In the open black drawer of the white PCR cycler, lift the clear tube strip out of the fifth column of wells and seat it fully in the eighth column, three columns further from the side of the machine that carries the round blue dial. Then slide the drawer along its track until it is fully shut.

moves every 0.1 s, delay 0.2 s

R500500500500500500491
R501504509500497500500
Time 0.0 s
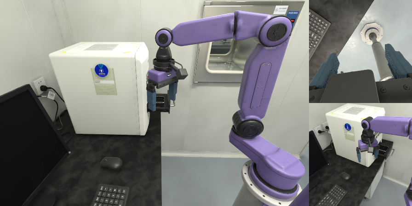C531 R506572372500600500573500568094e572510357

R502510524500493500478
R503515537500490500500
R503518546500487500487
R504519550500485500500
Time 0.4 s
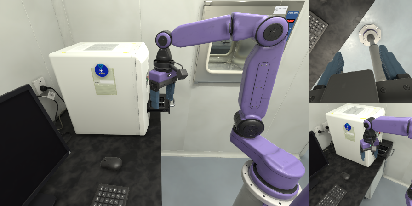C531 R507576381500600500567500574072e571510360

R505519551500485500487
R505519551500485501500
R504519551501485500487
R504519551501485500500
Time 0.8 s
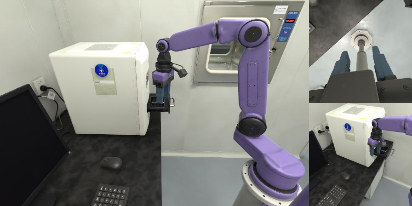C531 R509585403500600499548501588046e566513369

R504519551500485500488
R504520550500485501500
R504521550501485501500
R504521550501485500500
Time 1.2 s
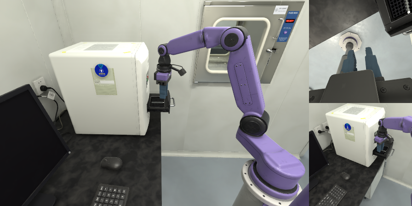C531 R511593425500600499527501596021e560519383

R504521549501486500500
R503522547501489500500
R502522544501494500500
R502519536
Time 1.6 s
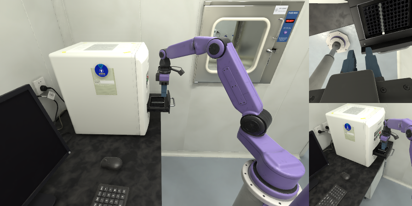C531 R514603447500600499508501600021e556530397

R501515526
R500509516
hold
R499500501
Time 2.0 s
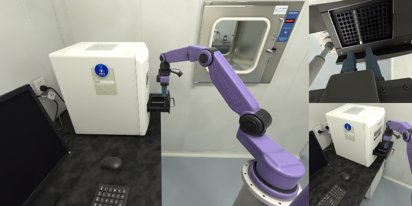C531 R515610459500600500506500600021e553539406

hold
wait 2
R492507499500499500500
R484514498
R481519497500499500500
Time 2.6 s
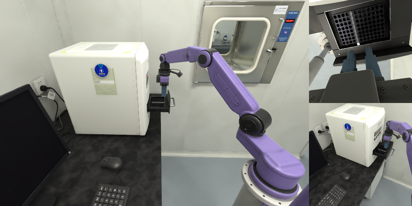C531 R514610459500600500506500600021e552540406

R483520498500499500500
R487518499
R492515499
R497511500
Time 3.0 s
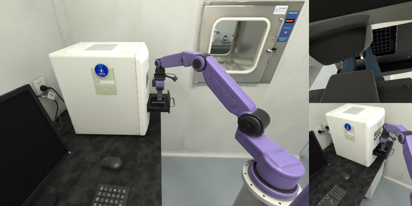C531 R506618458500600500504500600021e546546407

R499508499
hold
hold
hold
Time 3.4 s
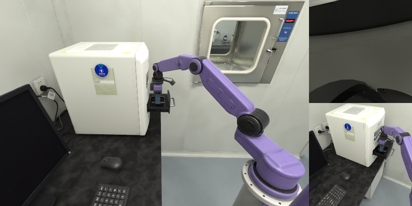C531 R505622458500600500504500600021e545547408

R501500501
R501500501500500500485
R500500501
hold
hold
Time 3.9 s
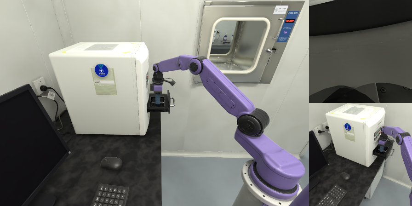C531 R505622459500600500504500600021e546547408

hold
R500500500500500500497
hold
hold
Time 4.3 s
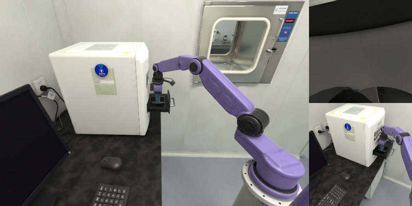C531 R505622459500600500504500600005e546547408

R500497500500500500507
R500494499
R500491499
R500490500
R500490504
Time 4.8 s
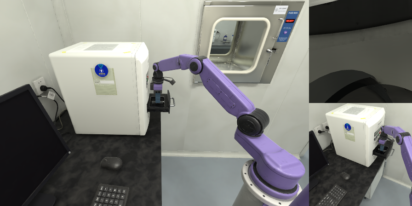C531 R505620458500600500504500600005e546546407

R500493507
R500497510
R500499513
R501501512
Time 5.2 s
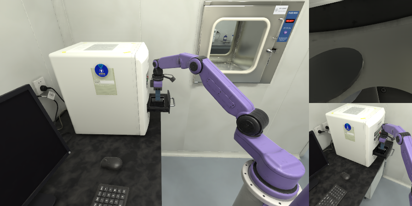C531 R505617462500600500504500600005e545548408

R501503509
R500502505
hold
hold
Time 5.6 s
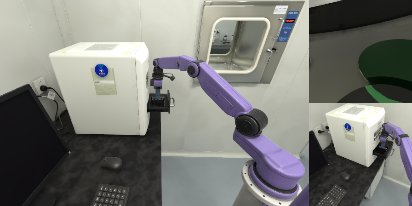C531 R506618465500600500504500600005e545552411

R500504500
R500508500
R500510500
R500509500
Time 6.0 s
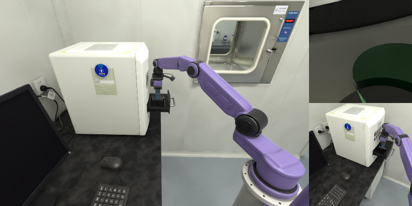C531 R506619465500600500504500600005e545553411

R500507500
R500505500
R500503500
hold
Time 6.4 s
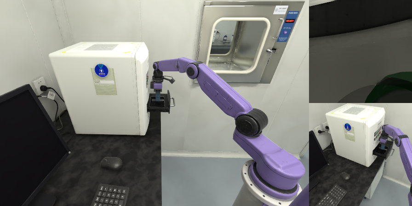C531 R506622465500600500504500600005e544554411

hold
R500502500500500500517
hold
hold
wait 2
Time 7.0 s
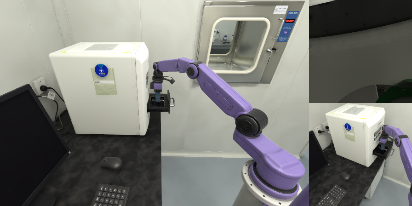C531 R506623465500600500504500600022e544554411

hold
hold
hold
hold
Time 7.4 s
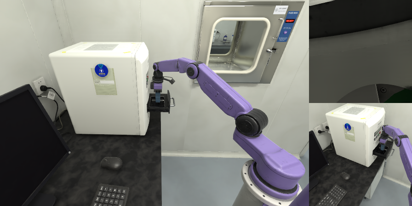C531 R506623465500600500504500600022e544554411

hold
R500493500
R501485500
R507479500500500502500
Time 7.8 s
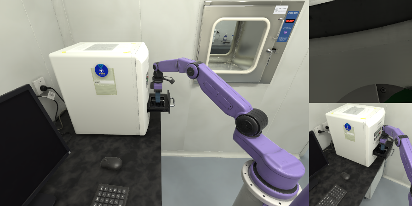C531 R506622465500600500504500600022e544553411

R514476500500500505500e520480497
R524477500500500508500e532473496
R532482499500500510500
R540489499500500512500
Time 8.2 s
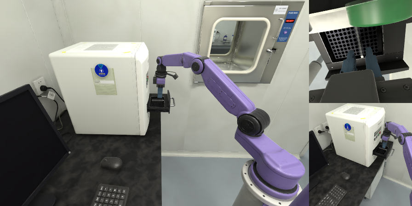C531 R511612465493600500504500600022e553545410

R543497499500500513500
R542505500500500513500
R538513499500500512500
R530522499500500508500
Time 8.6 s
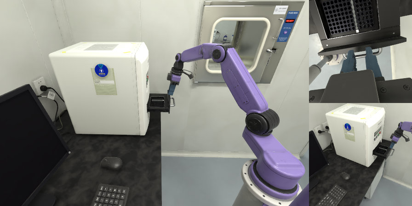C531 R529610465475597501504500600022e572533407

R521530500500500505500
R510531500
R503528500
R495521500
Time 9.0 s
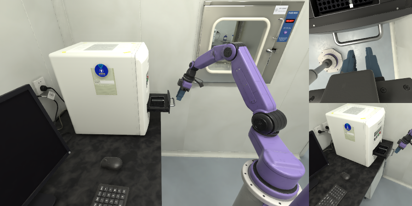C531 R539622464466594501504500600022e580535409

R492513500
R494506500
hold
hold
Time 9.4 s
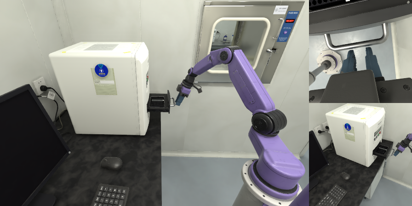C531 R537629464466594501504500600022e577538411

R500500500
R499500500
R494500500
R488500500
R481500500
R473500500
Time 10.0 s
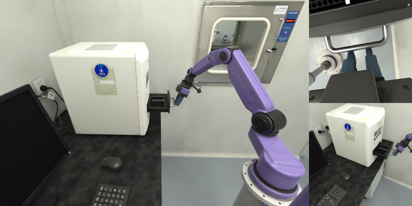C531 R535629464466594501504500600022e576538412

R467500501
R463500501
R462500500
R463500500
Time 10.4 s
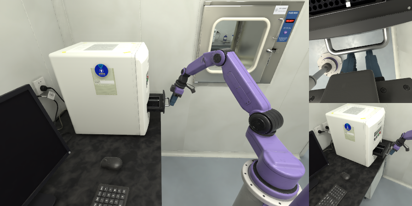C531 R521629465466594501504500600022e568542412

R466500500
R470500500
R477500500
R483500500
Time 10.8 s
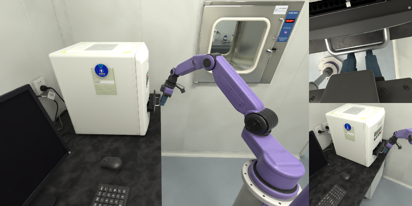C531 R508629465466594501504500600022e558547413

R487500500
R491500500
R495500500
hold
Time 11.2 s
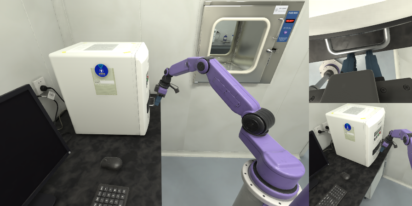C531 R501629465466594501504500600022e554549413

hold
R505498500
R514496500500500501540
R526492501500500501540
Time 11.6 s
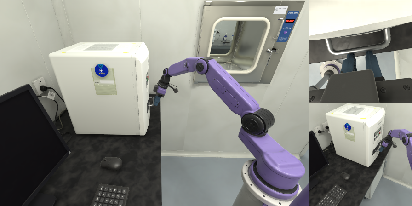C531 R502628465466594501504500600022e555549413

R531488500500500500540
R530484499500500500540
R525483499500500500540
R515489500500500500540
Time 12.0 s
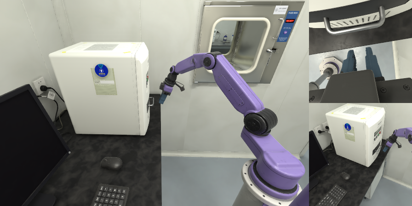C531 R514623465466594501504500600048e563541411

R505496500500500500532
hold
hold
hold
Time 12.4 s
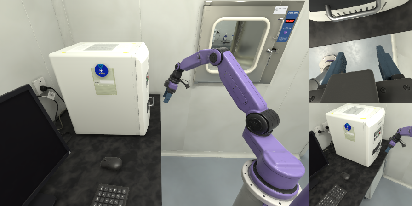C531 R517620465465594501504500600062e566539410

hold
hold
hold
hold
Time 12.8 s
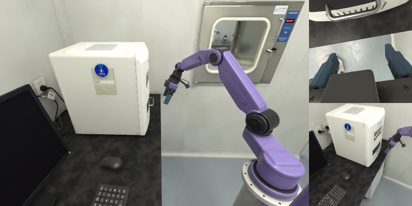C531 R517620465465594501504500600094e566539410

hold
hold
hold
hold
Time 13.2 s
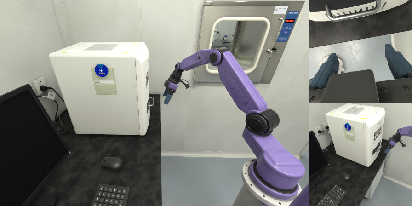C531 R517620465465594501504500600094e566539410

hold
hold
hold
hold
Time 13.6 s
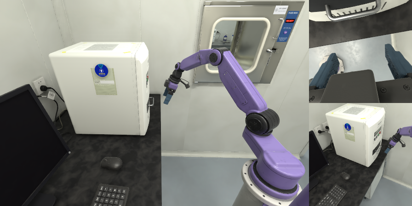C531 R517620465465594501504500600094e566539410

done
